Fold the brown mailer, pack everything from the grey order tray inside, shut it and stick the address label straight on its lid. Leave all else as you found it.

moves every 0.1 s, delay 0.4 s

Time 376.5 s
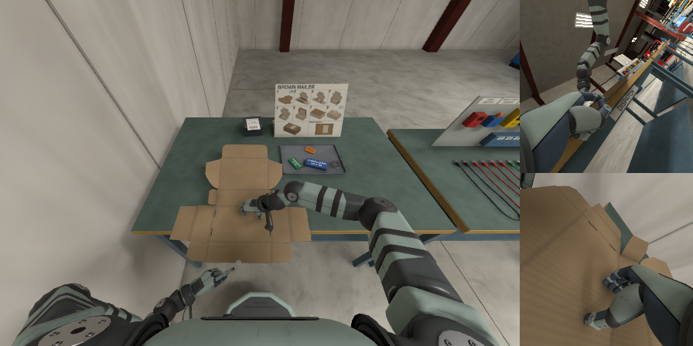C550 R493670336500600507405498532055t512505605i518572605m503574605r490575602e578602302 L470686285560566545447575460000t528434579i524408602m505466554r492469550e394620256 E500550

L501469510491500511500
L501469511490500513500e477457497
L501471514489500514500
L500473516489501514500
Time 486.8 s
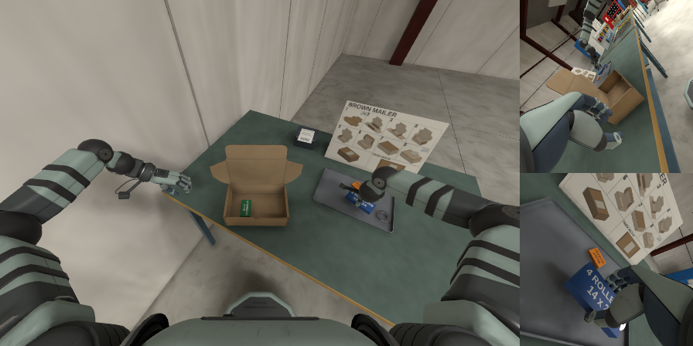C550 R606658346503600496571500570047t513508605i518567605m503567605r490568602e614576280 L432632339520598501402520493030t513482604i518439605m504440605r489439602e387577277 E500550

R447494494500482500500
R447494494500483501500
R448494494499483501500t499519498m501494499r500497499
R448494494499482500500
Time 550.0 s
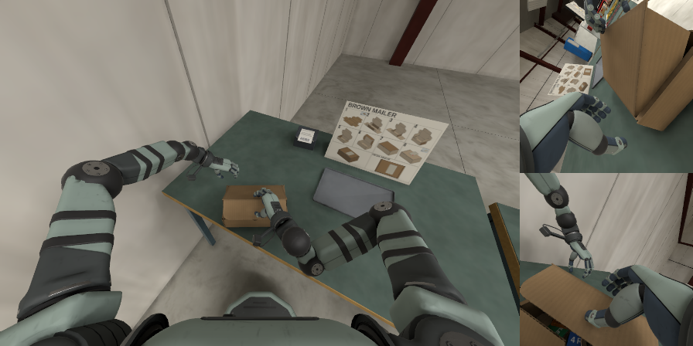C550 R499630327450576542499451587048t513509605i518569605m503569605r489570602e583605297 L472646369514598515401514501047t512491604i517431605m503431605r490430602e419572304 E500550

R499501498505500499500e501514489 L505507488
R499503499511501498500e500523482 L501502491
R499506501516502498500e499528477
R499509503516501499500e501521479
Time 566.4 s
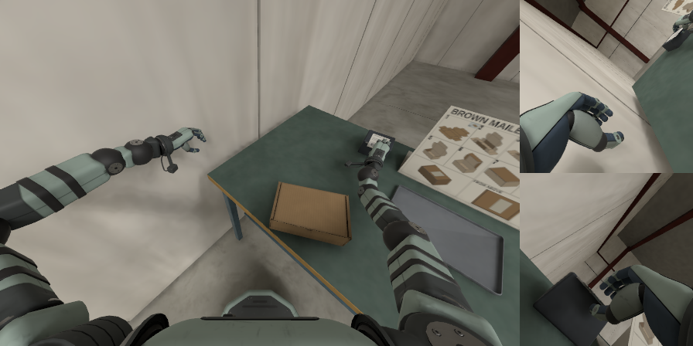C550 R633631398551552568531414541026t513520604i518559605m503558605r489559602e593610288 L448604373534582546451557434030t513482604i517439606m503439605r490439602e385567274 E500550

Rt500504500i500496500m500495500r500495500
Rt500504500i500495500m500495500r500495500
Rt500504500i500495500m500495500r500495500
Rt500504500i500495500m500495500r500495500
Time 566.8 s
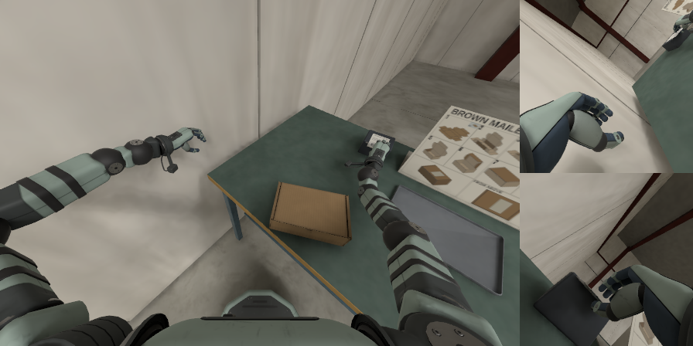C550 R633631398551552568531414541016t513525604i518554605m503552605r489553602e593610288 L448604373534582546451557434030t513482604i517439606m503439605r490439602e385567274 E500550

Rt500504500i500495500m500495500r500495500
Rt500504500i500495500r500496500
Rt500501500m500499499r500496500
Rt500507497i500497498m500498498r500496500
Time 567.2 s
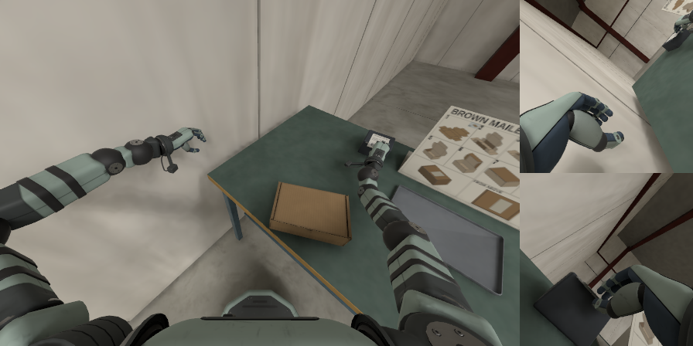C550 R633631398551552568531414541006t513529604i518549605m503546605r489547602e593610288 L448604373534582546451557434030t513482604i517439606m503439605r490439602e385567274 E500550

Rt501513495i499495497m500496497
Rt502517493i499493496m500495497r501497499
R500499498r501496498
Rm501494498r501495498
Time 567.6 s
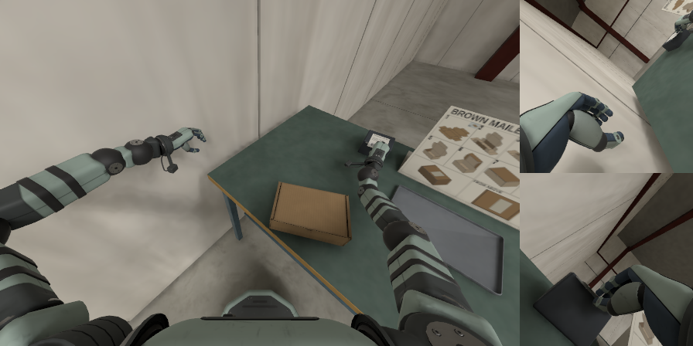C550 R633631398551552568531414541001t513530605i518544606m503544606r489542602e593610288 L448604373534582546451557434030t513482604i517439606m503439605r490439602e385567274 E500550

hold
hold
Rt501515494i500495498m500494497
hold
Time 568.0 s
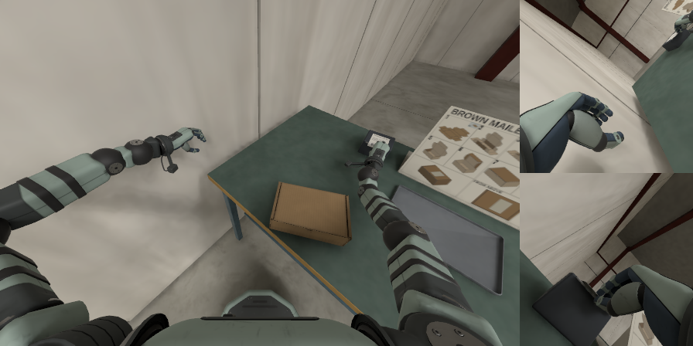C550 R634631398552551568531414541000t513533604i517543604m503544605r489542603e593610288 L448604373534582546451557434030t513482604i517439606m503439605r490439602e385568274 E500550

hold
R499494496
R497486494e511500492
R494479490r501494497
R491472485
R488466482t500512495i499493497r500498499
R485460480
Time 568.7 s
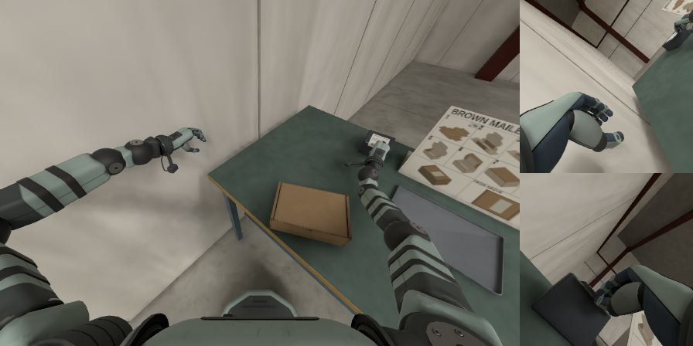C550 R633630397552551568530414541000t513534604i518543604m503543605r489541603e594610287 L448604373534582546451557434030t513482604i517439606m503439605r490439602e385567273 E500550

R484456479i499492497r500502501e521487484
R485457479e517488486
R490473486
hold
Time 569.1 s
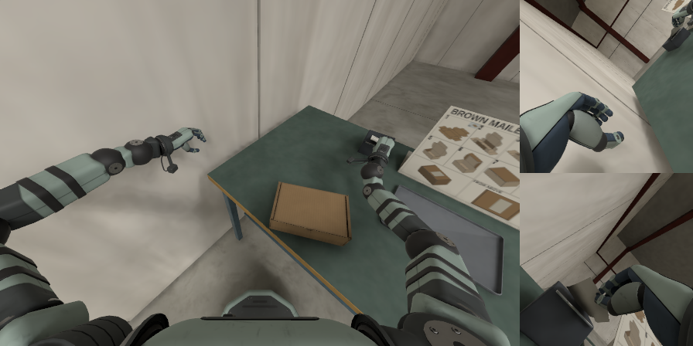C550 R630619392552551568531414541000t513535603i518544605m503542605r490536600e604607280 L448604373534582546451557434030t513482604i517439606m503439605r490439602e385568274 E500550

hold
R500500500
R500499499
B495502492
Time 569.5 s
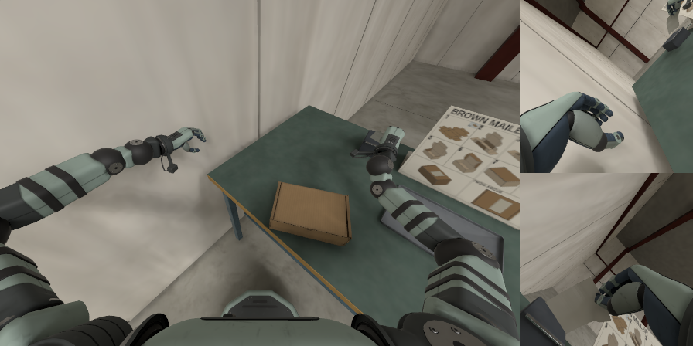C550 R624602385552551569531414541000t513535603i517544605m503542605r490538601e612602274 L448604374534582546451557434030t513482604i517439606m503439605r490439602e385568274 E500550

B487505479
B478509465
B471512452
B465515441
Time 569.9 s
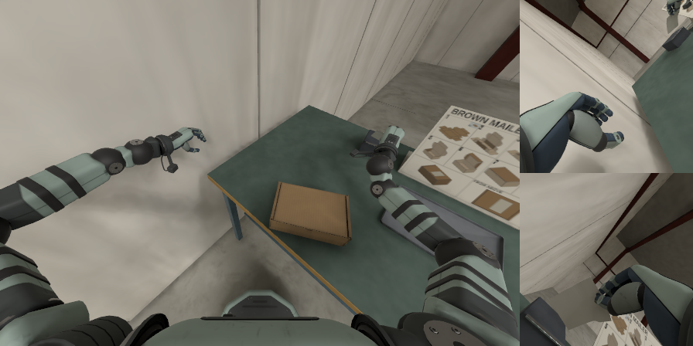C550 R624602385552551569531414541000t513535603i517544605m503542605r490538601e612602272 L448604373534582546451557434030t513482604i517439606m503439605r490439602e385567274 E500550

B460518434
B457519430
B457520428
B458519430
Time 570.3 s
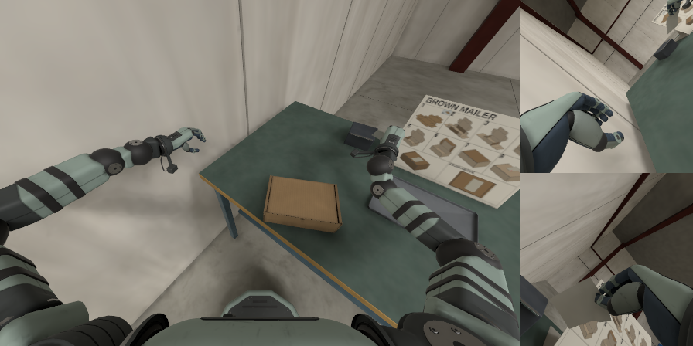C550 R624602384552551569531414541000t513535603i517544605m503542605r490538601e612602272 L448604373534582546451557434030t513482604i517439606m503439605r490439602e385567272 E500550

B461517435
B466515443
B473512454
Rt499511496 B480508467
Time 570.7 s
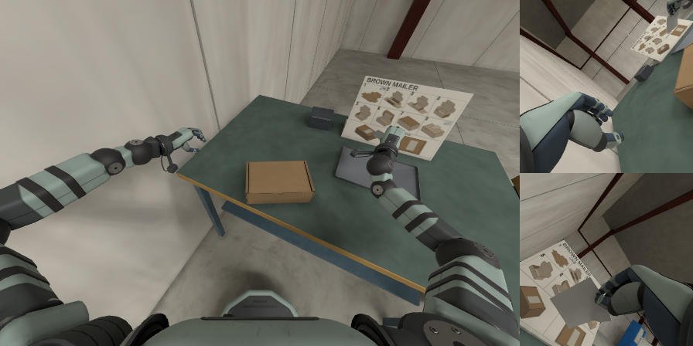C550 R624602385552551569531414541000t513535603i517544605m503542605r490538601e612602274 L448604373534582546451557434030t513482604i517439606m503439605r490439602e385567274 E500550

B489504483
hold
hold
Rt499512495i500491496m501495498
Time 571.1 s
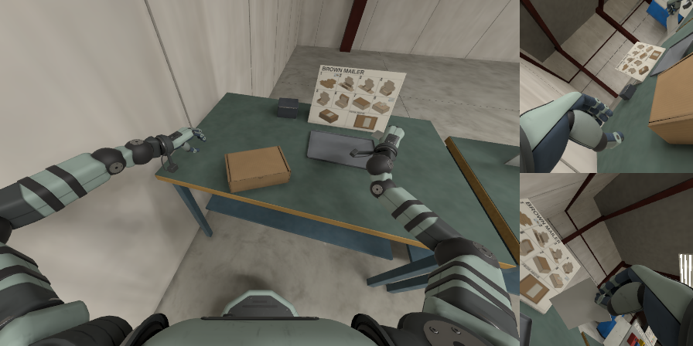C550 R624602385551551569531414541000t513535603i517544605m503542605r490538601e612602275 L448604374534582546451557434030t513482604i517439606m503439605r490439602e385568275 E500550

hold
hold
hold
hold
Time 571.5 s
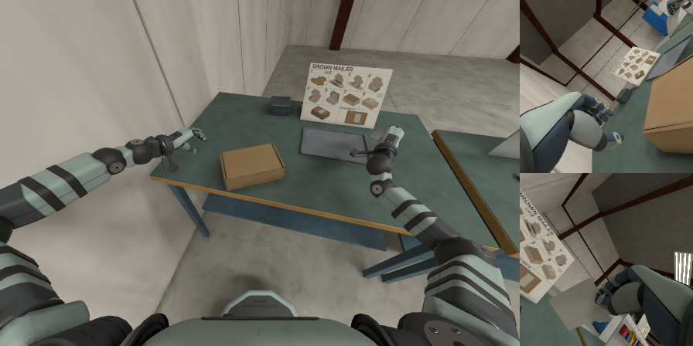C550 R624603385551551569531414541000t513535604i517544605m503542605r490538601e612602274 L448604374534582546451557434030t513482604i517439606m503439605r490439602e385568274 E500550

hold
hold
hold
R477499496500495500500 L502500499
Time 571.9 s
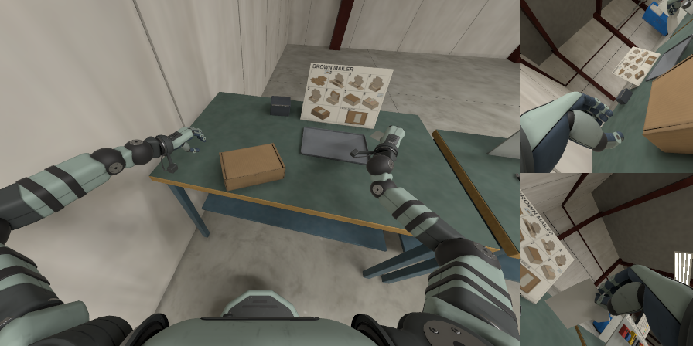C550 R624602385552551569531414541000t513535604i519543605m503543605r490538601e612602274 L448604373534582546451557434030t513482604i517439606m503439605r490439602e385567274 E500550

R455499494500491500500i498492497m501493497 L503502500
R447499494500490500500e495505503 L504503501
R447499495500489500500e493508504 L504503501
R447500494500489500500e491509506 L504503501
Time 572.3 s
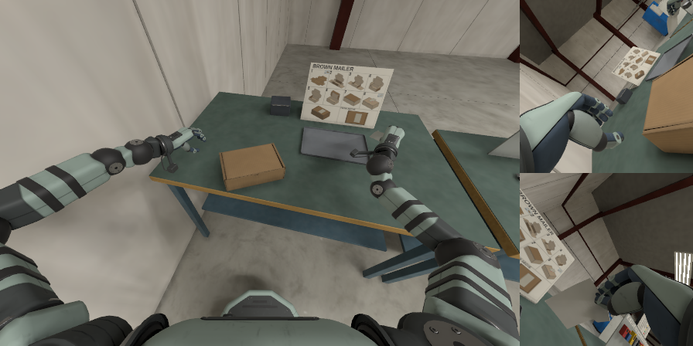C550 R624602385552551569531414541000t513535604i519543605m503543605r490538601e612602273 L448604373534582546451557434030t513482604i517439606m503439605r490439602e385567274 E500550

R448499494500490500500e490507509 L504503501
R448499494500490500500e488507510 L504503501
R447499495500489500500e486508511 L504503501500501500500
R447499494500489500500e485508511 L505503501
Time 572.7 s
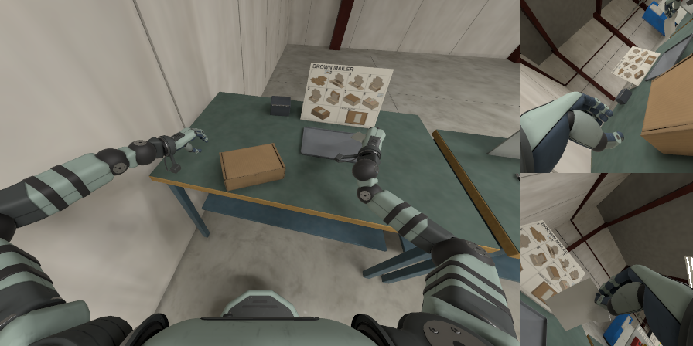C550 R602602383541551576524414545000t513535604i517543605m504542606r490538601e611604274 L450606374534582546451557434030t513482604i517439606m503439605r490439602e386568275 E500550

R448499494500489500500e484508512 L505503501
R448498495500489500500e483507513 L505502500
R448499494500489500500e481507513 L504503500
R448499494500489501500e480507513 L504503501
